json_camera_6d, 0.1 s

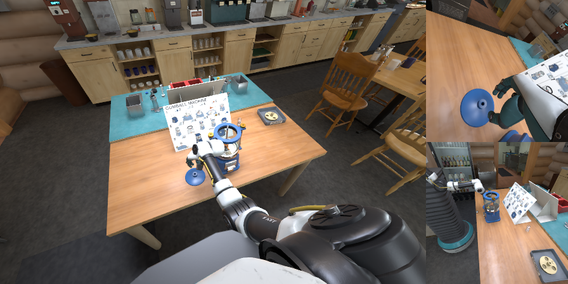R -93 133 872, 0 68 74, -89 -34 31, 37, tips 14 21 124, 24 72 125, 7 72 125, -10 40 66, -21 39 59. Base. Head -25 48. Camera 839, 0 -67 -74
{"arm": {"position": [-0.093, 0.133, 0.872], "rotation": [-0.459, 0.656, -0.599, -0.888, -0.337, 0.312], "gripper": 0.037, "thumb": [0.014, 0.021, 0.124], "index": [0.024, 0.072, 0.125], "middle": [0.007, 0.072, 0.125], "ring": [-0.010, 0.040, 0.066], "little": [-0.021, 0.039, 0.059]}, "base": [0.000, 0.000, 0.000], "head": [-0.435, 0.838]}

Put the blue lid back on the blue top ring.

{"arm": {"position": [-0.097, 0.144, 0.901], "rotation": [-0.445, 0.666, -0.599, -0.896, -0.328, 0.301], "gripper": 0.037, "thumb": [0.014, 0.020, 0.124], "index": [0.024, 0.073, 0.125], "middle": [0.007, 0.072, 0.125], "ring": [-0.010, 0.040, 0.066], "little": [-0.021, 0.039, 0.059]}, "base": [0.000, 0.000, 0.000], "head": [-0.432, 0.839]}
